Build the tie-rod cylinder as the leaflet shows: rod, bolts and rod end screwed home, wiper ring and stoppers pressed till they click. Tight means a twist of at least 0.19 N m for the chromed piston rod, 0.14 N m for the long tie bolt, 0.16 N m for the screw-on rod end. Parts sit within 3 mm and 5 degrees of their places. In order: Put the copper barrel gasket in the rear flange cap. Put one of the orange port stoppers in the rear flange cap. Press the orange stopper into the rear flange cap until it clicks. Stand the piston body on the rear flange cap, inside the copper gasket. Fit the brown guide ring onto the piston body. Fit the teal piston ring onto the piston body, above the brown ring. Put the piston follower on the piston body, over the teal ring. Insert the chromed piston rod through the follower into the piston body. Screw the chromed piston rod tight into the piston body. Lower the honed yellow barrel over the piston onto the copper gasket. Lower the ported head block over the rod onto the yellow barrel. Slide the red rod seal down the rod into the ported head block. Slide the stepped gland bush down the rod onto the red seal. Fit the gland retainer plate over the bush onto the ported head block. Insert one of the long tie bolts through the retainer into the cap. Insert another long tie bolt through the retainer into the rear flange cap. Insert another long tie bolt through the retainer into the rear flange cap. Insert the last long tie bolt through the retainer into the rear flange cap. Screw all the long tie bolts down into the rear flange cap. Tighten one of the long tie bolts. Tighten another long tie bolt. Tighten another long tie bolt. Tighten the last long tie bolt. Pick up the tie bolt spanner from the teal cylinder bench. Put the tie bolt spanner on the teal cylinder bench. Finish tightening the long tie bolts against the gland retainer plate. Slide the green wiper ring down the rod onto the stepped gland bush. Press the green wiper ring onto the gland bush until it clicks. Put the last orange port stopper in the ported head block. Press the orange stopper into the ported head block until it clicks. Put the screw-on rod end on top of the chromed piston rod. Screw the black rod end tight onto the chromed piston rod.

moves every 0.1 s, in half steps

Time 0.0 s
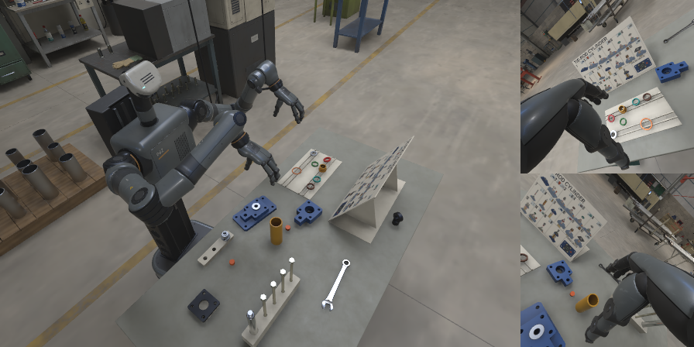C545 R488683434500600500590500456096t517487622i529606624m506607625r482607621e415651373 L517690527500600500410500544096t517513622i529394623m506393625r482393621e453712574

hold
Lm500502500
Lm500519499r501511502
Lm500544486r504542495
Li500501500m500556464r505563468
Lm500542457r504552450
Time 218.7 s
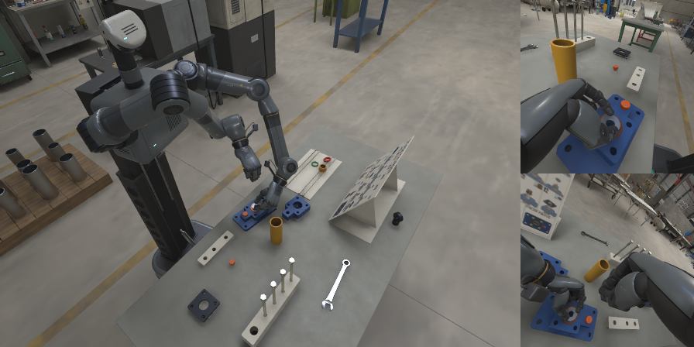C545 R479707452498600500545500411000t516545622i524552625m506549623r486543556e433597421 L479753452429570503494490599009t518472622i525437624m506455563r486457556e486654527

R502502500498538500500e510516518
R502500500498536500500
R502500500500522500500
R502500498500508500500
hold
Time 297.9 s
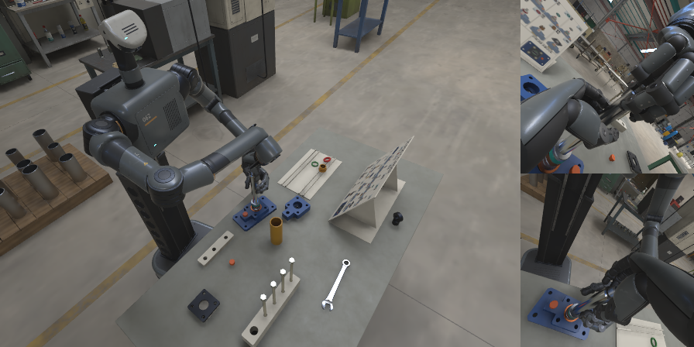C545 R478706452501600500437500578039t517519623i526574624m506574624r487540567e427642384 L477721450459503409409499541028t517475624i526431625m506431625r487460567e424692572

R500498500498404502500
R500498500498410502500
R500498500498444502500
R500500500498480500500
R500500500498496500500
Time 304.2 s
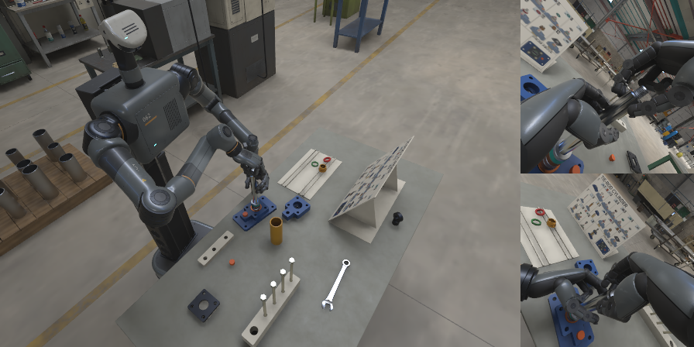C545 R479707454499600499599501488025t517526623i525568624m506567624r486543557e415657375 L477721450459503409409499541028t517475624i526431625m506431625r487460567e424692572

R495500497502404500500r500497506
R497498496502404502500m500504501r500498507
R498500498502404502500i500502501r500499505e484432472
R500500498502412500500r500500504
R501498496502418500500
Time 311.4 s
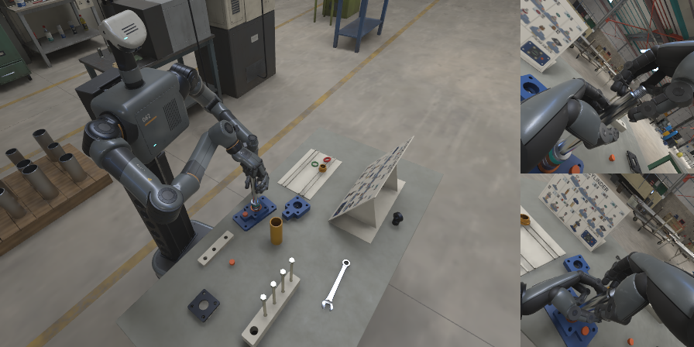C545 R479707454499600500590500456039t516520624i526574625m506576624r487540562e419661382 L476721450459503409409499541028t517475624i526431625m506431625r487460567e424692572

Rr500500504
hold
R500500500500496500500
R500498500500488500500t501500500r500500501
R498498500500462500500e484474469
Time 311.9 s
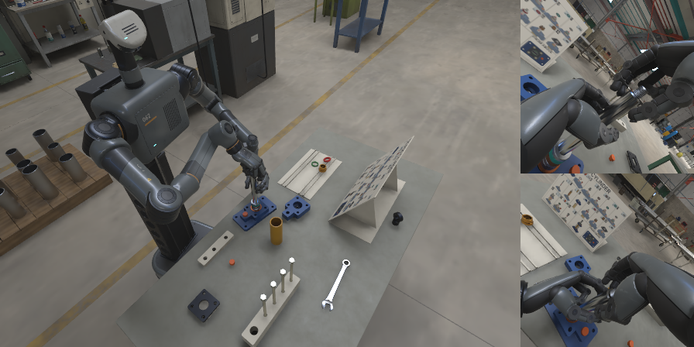C545 R479707454499600500592501460039t516519624i526574625m506574625r487540566e418661381 L477721450459503409409499541028t517475624i526431625m506431625r487460567e424692572

R498500498500430500500
R497500496500410500500
R495500497502404500500e455452446
R496500499502402502500
R498500498502404502500
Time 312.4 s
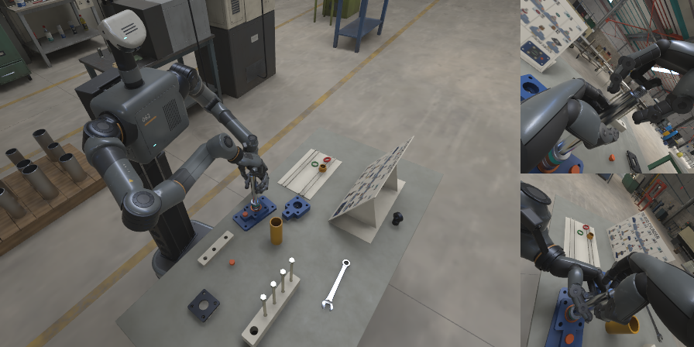C545 R478707454499600499593501538039t517519624i526574625m506574625r487540567e409648368 L476720449459503409409499541028t517475624i526431625m506431625r487460567e424692571

R500498498502410500500
R499498496502418500500
R501500496502422502500
R501500496500424502500
R502498498500426502500e526504519
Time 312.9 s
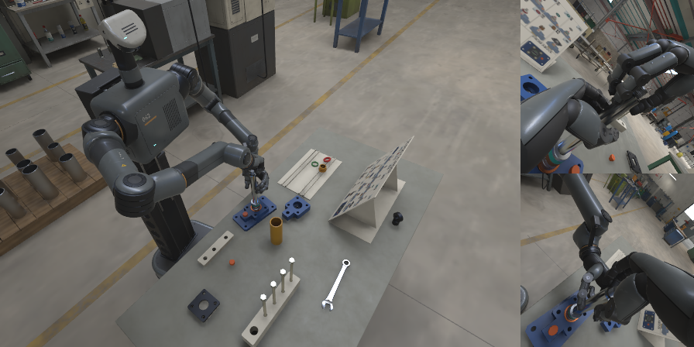C545 R478707453500600499546501589039t517519624i526574625m506574625r487540567e413633368 L476721450459503409409499541028t517475624i526431625m506431625r487460567e424692571

R500496500502420502500
R498498500502410502500
R500498500500404502500
R500498500500404502500
R500498500500404502500
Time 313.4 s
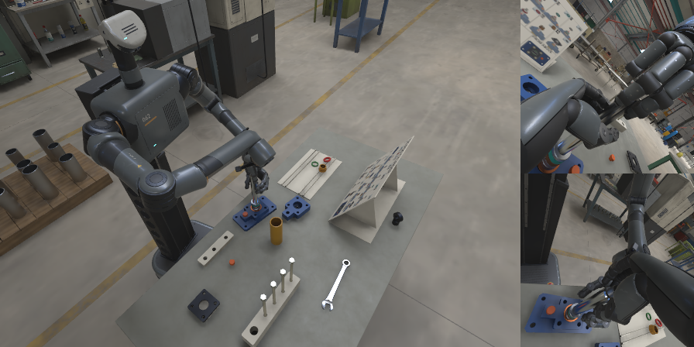C545 R478707452501600500459500591039t517519624i526574625m506574625r487540567e423642379 L476721450459503409409499541028t517475624i526431625m506431625r487460567e424692572

R500500500498402502500e556504577
R502500500498402502500
R502498500498404502500e544496579
R502498500498428502500
R500498500498466502500
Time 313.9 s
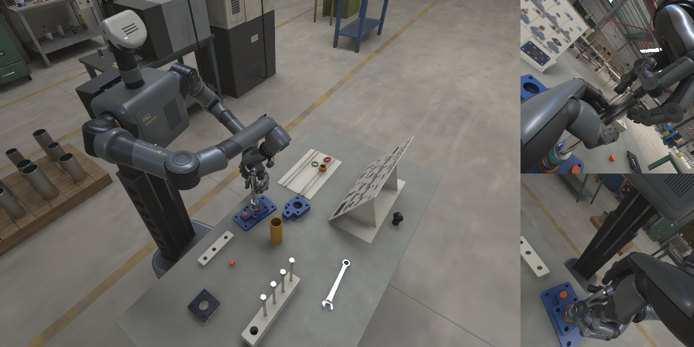C545 R479707452500600500405500531039t517519624i526574625m506574625r487540567e435642398 L477721450459503409409499541028t517475624i526431625m506431625r487460567e424692571

hold
hold
hold
hold
R500500502t500504500i500495500m500497500
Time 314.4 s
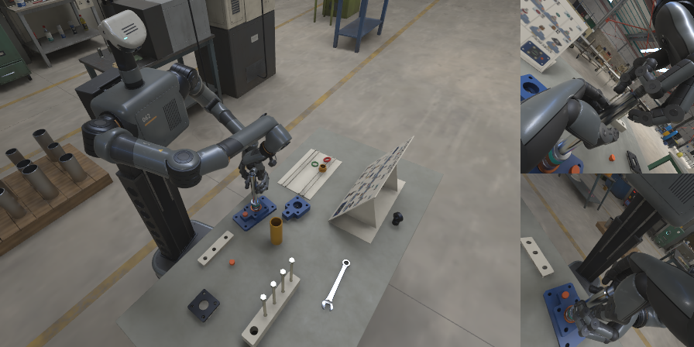C545 R478707452499600500404499527039t517519624i526574625m506574625r487540567e435642399 L476721450459503409409499541028t517475624i526431625m506431625r487460567e424692571

Rt500505500i499494500m500495500
Rt500505500i499494500m500495500
Rt500505500i499493500m500495500
Rt500504500i499493500m500495500
Rt500504500i499493500m500495500
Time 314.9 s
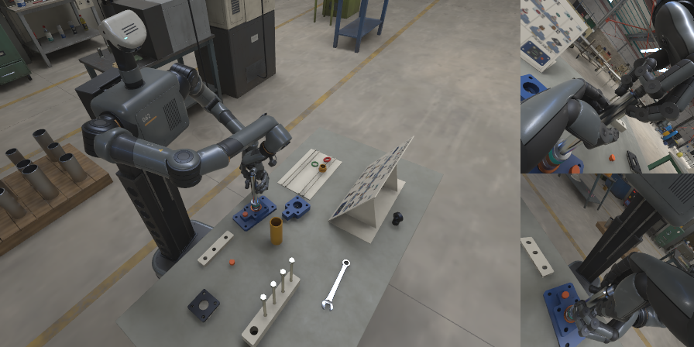C545 R479707452499600500404499527024t517526624i525565625m506567625r487540567e435642399 L476721450459503409409499541028t517475624i526431625m506431625r487460567e424692571

Rt500504500i500498499m500495500
Rt500505500i500499499m500495500
Rt500500499m500495500
Rt500505499i500494499m500498499
Rt501512497i499491498m500495497r500500497
Rt501515496i499491498
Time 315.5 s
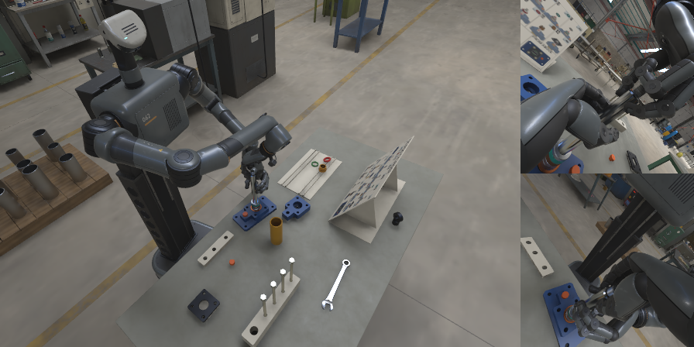C545 R478707452499600500404499527018t517528624i525563625m506563625r487540566e435642399 L476721450459503409409499541028t517475624i526431625m506431625r487460567e424692571

Rr500500497
Ri499491498m500494498r500500497
Ri499490497r500500497
Rt501514496r500500497
Rm500493497r500500497
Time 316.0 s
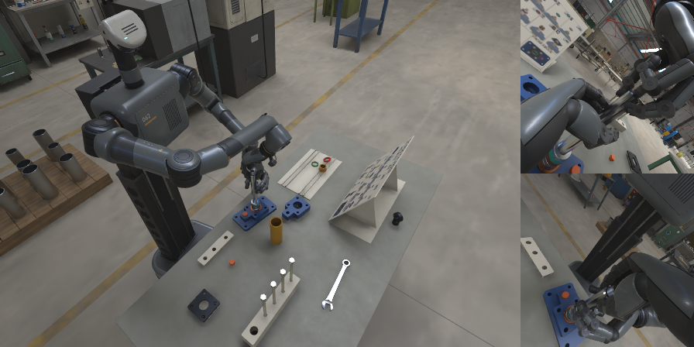C545 R478707452499600500404499527017t517529624i525562625m506563625r487540561e435642399 L476721450459503409409499541028t517475624i526431625m506431625r487460567e424692571

Rt501515496 Lt500503500i500497500m500497500
Rr500501497 Lt500509500i501491500m500492500
Rt501516495i499490497 Lt500512500i501488500m500488500
hold
Rt502517495m500493497r500501499
